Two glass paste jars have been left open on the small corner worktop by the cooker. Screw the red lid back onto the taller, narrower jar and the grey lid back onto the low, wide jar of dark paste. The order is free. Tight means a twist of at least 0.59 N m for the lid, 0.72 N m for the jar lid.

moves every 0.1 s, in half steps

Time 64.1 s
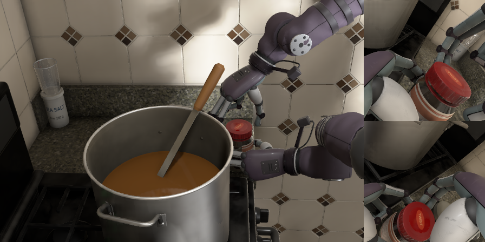C534 R524657472500600500405500467075t515497639i524587640m506587641r491532570l477532562e630559480 L523672471461535586591500541063t515497640i524420641m507418641r491464558l477464552e562597367

R502498496500442500500
R502498496500430500500
R503498495500416500500
R502496496498400499500
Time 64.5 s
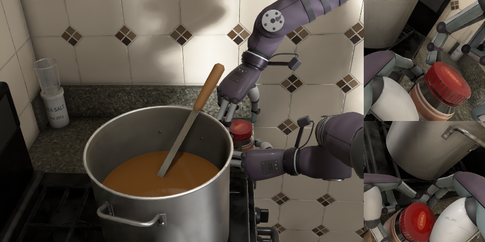C534 R524657472500600501428501431075t515497639i524587640m506587641r491532570l477532562e624561483 L523672471461535586591500541063t515497640i524420641m507418641r491464558l477464552e562597367

R502496496498386499500
R501498498498378499500
R503500499498376499500
R502500501499376497500
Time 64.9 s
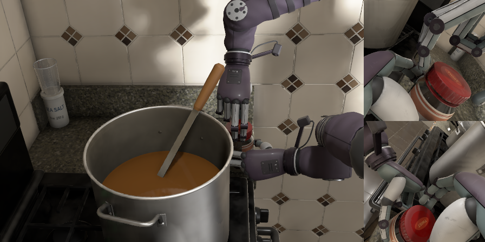C534 R524656471499600500491500400075t515497639i524587640m506587641r491532570l477532562e610569486 L523672471461535586591500541063t515497640i524420641m507418641r491464558l477464552e562597367

R504500502501376498500
R504500502501404498500
hold
hold
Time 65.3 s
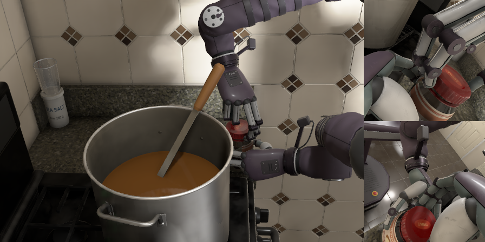C534 R524656472499600499540500408075t515497639i524587640m506587641r491532570l477532562e598576486 L523672471461535586591500541063t515497640i524420641m507418641r491464558l477464552e562597367

R503498499503494499500
hold
hold
R501498498501502498500t500504500i500495500m500495500
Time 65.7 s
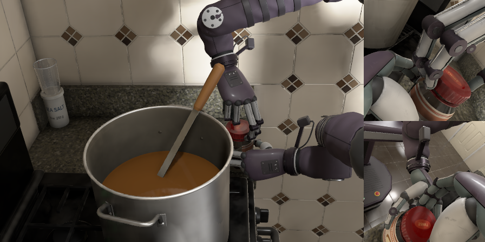C534 R524656472500600500541500409075t515497639i524587640m506587641r491532570l477532562e597576486 L523672471461535586591500541063t515497640i524420641m507418641r491464558l477464552e562597367

R499498497
R499498497500504500500t500504501i500495501m500495500
R501500498500504500500t500504501i500495501m500495500
R503500499500506500500t500504500i500495500m500495500
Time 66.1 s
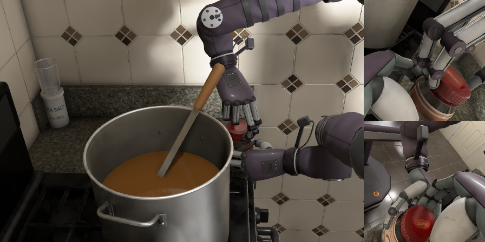C534 R524656472500600500540500408065t515502640i524581641m506581641r491532570l477532562e597577486 L523672471462535586591500541063t515497640i524420641m507418641r491464558l477464552e562597367

R503500499500510500500i500495500m500499500
R503500499502524501500t500502500i500494500m500501500
R503500499502542501500t500503500i499500500
R501498498499568502500t500501500i499500500
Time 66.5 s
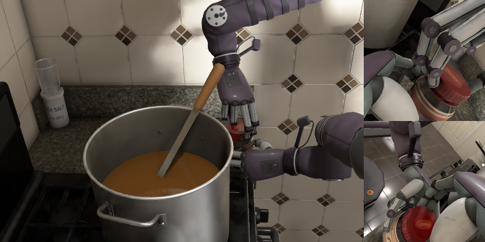C534 R524657472500600501528500404060t515504640i524577641m506582641r491532570l477532562e599575486 L523672471462535586591500541063t516496640i524420641m507418641r491464558l477464552e562597367

R501498498499590502500t500513499i499492498m500492498r500500499l500500499
R501498498499602502500t501528496i498483496m500484495r500500496l500501497
R501498498500608500500t502539492i498477494m499478493
R500498500499608502500m499479494r500500496l500501497
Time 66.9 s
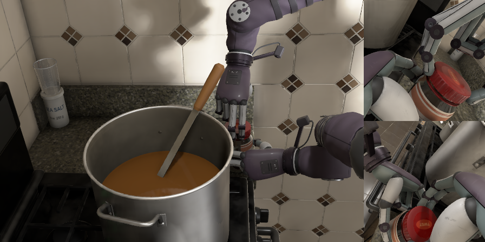C534 R524657471501600500464500407055t515508639i525576640m506580640r491532566l477533559e611568486 L523672472462535586591500541063t516496640i524419641m507417641r491464558l477464552e562597367

R502496501501608503500t503539492i497478495m499478494r500501496l500501497
R502496501501602503500l500501497
R502498501501596503500r500501497l500501497
R501498503501584503500r500501497l500501497
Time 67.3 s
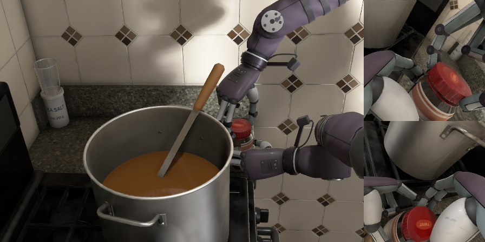C534 R524657471501600500422500438054t516508640i524576640m506580640r491533562l477534556e624562483 L523672472462535586591500541063t515496640i524419641m507417641r491464558l477464552e562597367

R503498504502574501500
R502498501502562501500t501538491r500501497l500501497
R502498501502554501500
R502498501502548501500
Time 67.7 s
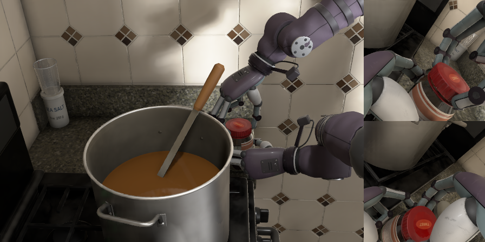C534 R524657471501600499403500477054t517509640i524576640m506580640r491534559l477535552e630559480 L523672472462535586591501540063t515496640i524420641m507417641r491464558l477464552e562597368

R502498501502546501500t500538491r500502499
R502498501504546502500e510492478
R502498501504548502500
R502498501502554501500
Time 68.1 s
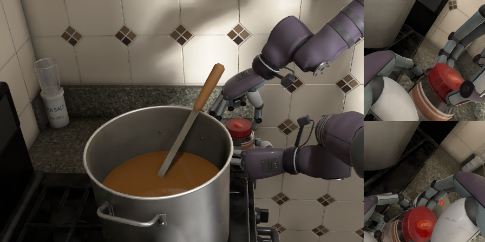C534 R524657471500600499400500504054t513509640i525576640m506580641r491536558l477535552e632558477 L523672472462535586592501540063t514496640i524420641m507417641r491464558l477464552e562597368

R503498504502562501500
R502498505502560501500
R503498499500488500500t509538491 L501498498500500500500
hold
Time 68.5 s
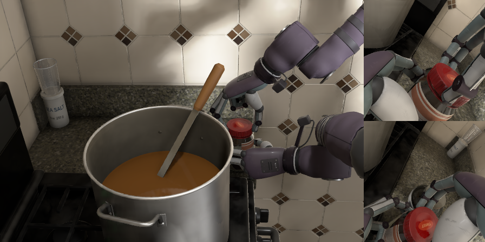C534 R524657470500600498403500526054t508509639i525574640m507581641r491536558l477535552e632557474 L523672472463535586592501539063t513496640i525420641m507417641r491464558l477464552e562596367

Rt513538492
hold
Lt505461492i497523494m499522494
R503498499503502499500
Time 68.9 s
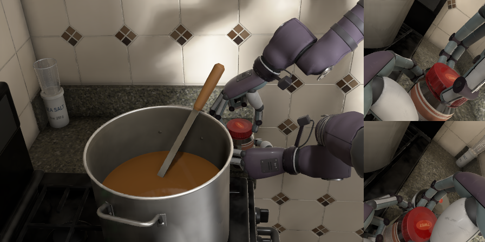C534 R524657471500600498401500511054t515508640i524575641m506579640r491536558l477535552e632557476 L523672472463535586592501539063t514496640i524419641m507417641r491464558l477464552e562596367

R503502499503512499500
R503508499502520501500
R503512499500526500500
R504514502500528500500
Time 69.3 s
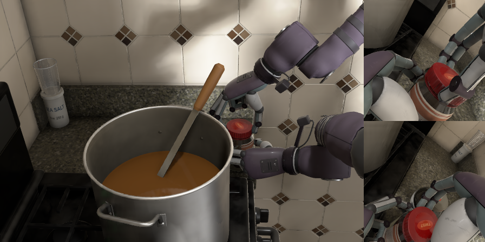C534 R523657470499600499402499519054t512508640i525575641m507580640r491536558l477535552e632557474 L523672472464535586592501539063t514496640i523419641m506417641r491464558l477464552e562596367

R503512504501530498500
R505510504501528498500t511539491 Lt506461492
R506508505501524498500
R506508505501520498500t514539491
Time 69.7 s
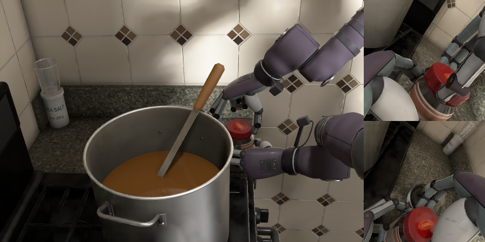C534 R523657470499600498405499533054t509509640i526574640m507581640r491536558l477535552e631557472 L523672472464535587593501538063t514496640i524419641m507417641r491464558l477464552e562596367

R506508505501516498500
R505508504501514498500t515539491
R505510504501514498500
R505508504501516498500t517539490
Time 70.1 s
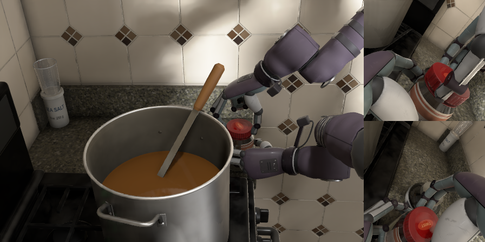C534 R523657470499600499407499537054t509509640i526574640m507581640r491536558l477535552e631557471 L523672472464535587593501538063t514496640i524419641m507417641r491464558l477464552e562596367

R506508505501516498500
R506508505501516498500
R506510505501516498500
R503498499500498500500t517539490i495479494m498477493 L503498499500500500500
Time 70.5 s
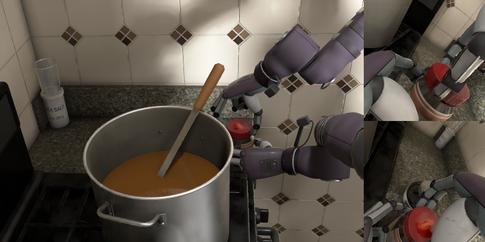C534 R523657470499600499409499542053t511509640i526574640m507581640r491536558l477535552e630557471 L523672472465535587593501537063t514496640i524419641m507417641r491464558l477464552e562596367

Lt507461492
hold
hold
hold
Lt505472496i498517497m499516496
